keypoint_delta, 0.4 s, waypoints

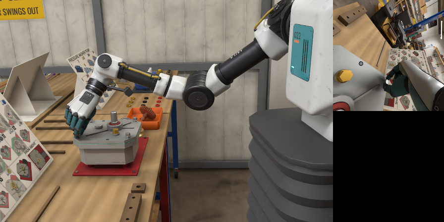R -301 423 1050, -38 92 12, -31 0 -95, 2, tips 15 35 124, 16 62 125, 6 43 74, -10 40 66, -21 39 60. Base. Camera 1442, -1 32 95, 100 4 0

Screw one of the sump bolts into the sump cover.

R481497485542507519530507537t501514495i502486495m500500497r500500497l501500497 B500500500
